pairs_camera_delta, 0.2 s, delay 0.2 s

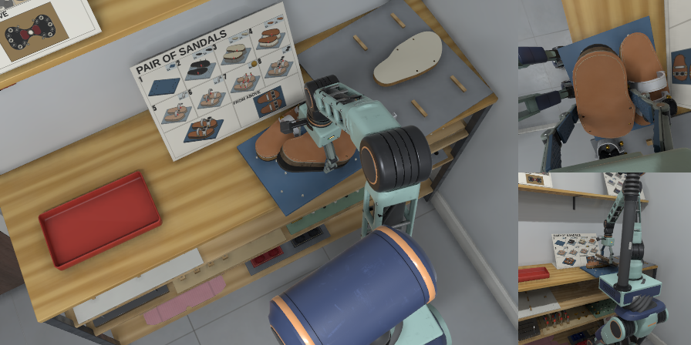R 146 -58 1466, 4 39 92, -50 -79 35, 107. Base. Camera 1428, -5 -39 -92

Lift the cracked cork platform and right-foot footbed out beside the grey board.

position x=+2 y=+10 z=+2 rotation rx=+2.4 ry=+1.1 rz=-4.0 grip=-18 | base forward=+0 left=+0 turn_left=+0.0
